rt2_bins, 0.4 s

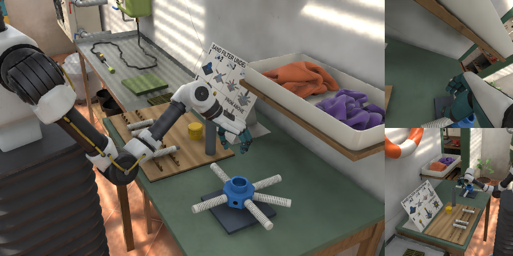R 508 -368 150, 6 -5 -100, 66 -75 7, 36, tips 16 21 124, 21 72 125, 4 72 125, -12 73 122, -27 75 109. Base. Camera -247 -1025 832, 56 64 -53, 75 -66 -1

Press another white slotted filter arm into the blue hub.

0 133 154 102 128 127 60 159 128 128 128 128 128 128 128 128 128 128 128 128 128 128 128 128 128 128
